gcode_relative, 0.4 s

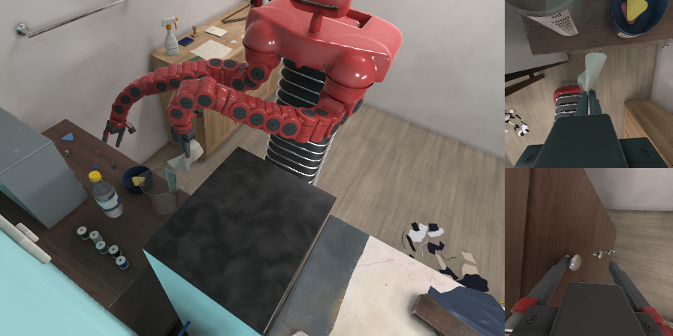R 562 -705 53, 44 -19 -88, -90 -9 -43, 80. L 517 -246 263, 0 0 -100, -1 -100 0, 3. Camera 1044 312 1102, -57 -29 -77, -53 84 7

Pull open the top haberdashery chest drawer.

T1 G91 G1 X-68.1 Y0.1 Z2.8 A2.0 B3.2 C-0.7 S80.0
T2 G91 G1 X-1.9 Y-0.9 Z0.7 A0.0 B0.0 C-0.1 S4.3
